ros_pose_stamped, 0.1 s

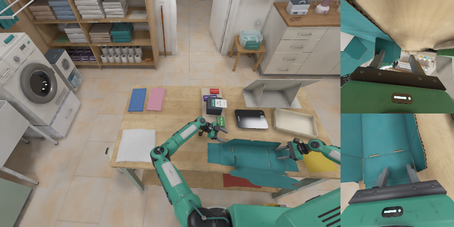R 528 -299 898, 4 65 -76, 100 -6 0, 50. L 621 40 932, -23 -88 -42, 97 -26 0, 70. Base. Camera 52 326 1988, 58 8 -81, 7 -100 -5
right_pose: {position: {x: 0.5283, y: -0.2989, z: 0.8981}, orientation: {x: -0.683, y: -0.643, z: -0.253, w: 0.237}}
right_gripper: {position: 0.0502}
left_pose: {position: {x: 0.6205, y: 0.0398, z: 0.9318}, orientation: {x: 0.670, y: 0.513, z: -0.425, w: 0.328}}
left_gripper: {position: 0.0696}
base: {forward: 0.0000, left: 0.0000, turn_left: 0.000}

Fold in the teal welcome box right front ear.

right_pose: {position: {x: 0.5271, y: -0.2987, z: 0.8882}, orientation: {x: -0.684, y: -0.644, z: -0.249, w: 0.234}}
right_gripper: {position: 0.0503}
left_pose: {position: {x: 0.6096, y: 0.0326, z: 0.9325}, orientation: {x: 0.659, y: 0.527, z: -0.418, w: 0.336}}
left_gripper: {position: 0.0757}
base: {forward: -0.0001, left: 0.0000, turn_left: 0.000}
